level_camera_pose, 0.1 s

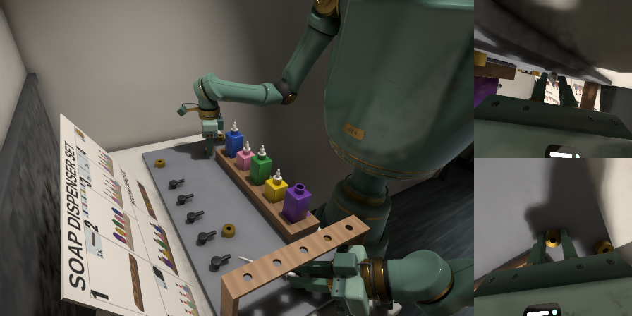R -73 467 773, 0 100 0, -15 0 99, 29. L 140 462 310, -81 47 35, -39 1 -92, 23. Base. Camera 493, 2 54 84, 100 -4 0
R482617443500600500485500599029 L535616328419547535461501408023 B500500500

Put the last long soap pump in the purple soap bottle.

R482617443500600500485500599000 L534616328419547535461501408023
